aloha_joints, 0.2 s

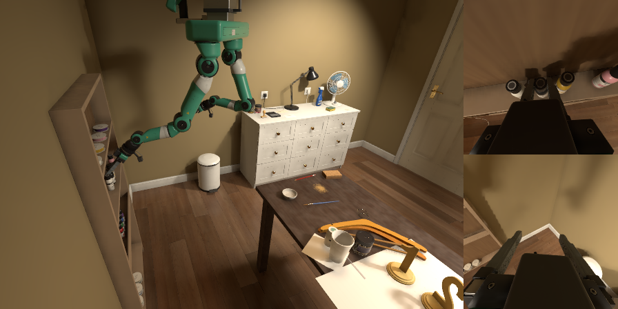R joints 7 -29 125 9 -40 -11, 325 -215 1054, 84 0 -54, 0 -100 0, 80. L joints 27 20 60 -9 -36 12, 466 461 956, 59 40 -70, 56 -83 0, 24. Torso joints 557. Base. Camera -439 1271 1638, 24 -84 -48, -96 -29 2
[0.472, 0.354, 1.047, -0.149, -0.620, 0.209, 0.30, 0.125, -0.500, 2.190, 0.164, -0.704, -0.192, 1.00, 0.557, 0.000, 0.000, 0.000]

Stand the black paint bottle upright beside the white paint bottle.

[0.472, 0.355, 1.040, -0.150, -0.615, 0.211, 0.48, 0.124, -0.499, 2.190, 0.162, -0.704, -0.191, 1.00, 0.557, 0.000, 0.000, 0.000]
